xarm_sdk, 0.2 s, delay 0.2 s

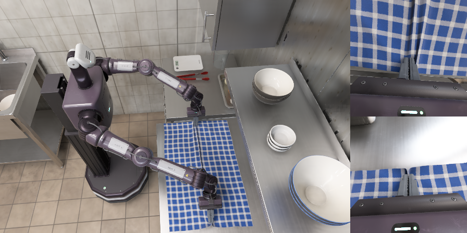R 646 -628 867, 0 -70 -72, -100 0 0, 2. L 646 -34 866, 0 -28 -96, -100 0 0, 1. Camera 463 -914 2172, 3 59 -81, 100 -8 -2
right.set_servo_cartesian([646.3, -628.1, 866.8, -180.0, -44.3, -90.1])
right.set_gripper_position(15)
left.set_servo_cartesian([646.4, -34.3, 865.8, -179.9, -16.3, -89.8])
left.set_gripper_position(11)

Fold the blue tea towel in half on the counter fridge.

right.set_servo_cartesian([646.5, -630.1, 883.1, -175.3, -43.9, -92.9])
right.set_gripper_position(0)
left.set_servo_cartesian([646.4, -31.1, 882.4, -177.4, -15.3, -90.5])
left.set_gripper_position(0)
